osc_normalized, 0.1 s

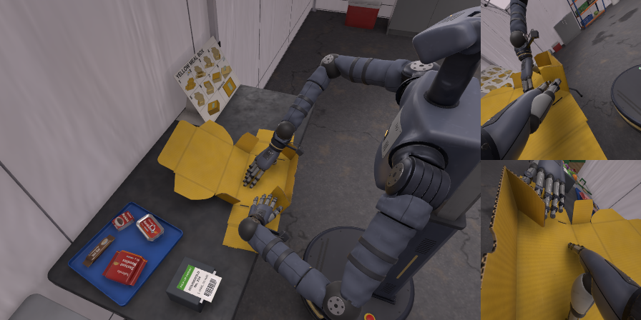R 497 -29 753, 0 -3 -100, 51 86 -2, 96, tips -21 -27 105, 26 141 101, 3 153 102, -12 144 99, -33 115 94. L 425 196 765, 1 -17 -99, -5 98 -17, 30, tips 55 -104 74, 27 -144 96, 4 -154 101, -17 -145 97, -40 -122 86. Base. Camera 260 770 1759, 28 -62 -73, -92 -38 -3

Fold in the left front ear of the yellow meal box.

[0.000, 0.000, 0.000, 0.000, 0.000, 0.000, -1.00, 0.000, 0.000, 0.000, 0.000, 0.000, 0.000, 0.000, 0.000, 0.000, 0.000, 0.000, 0.000, 0.000, 0.000, 0.000, -0.004, 0.018, 0.003, -0.001, -0.001, 0.007, 0.39, 0.000, 0.000, 0.000, 0.000, 0.000, 0.000, 0.001, 0.008, 0.005, 0.000, 0.000, 0.000, 0.000, 0.000, 0.000, 0.000, 0.000, 0.000]
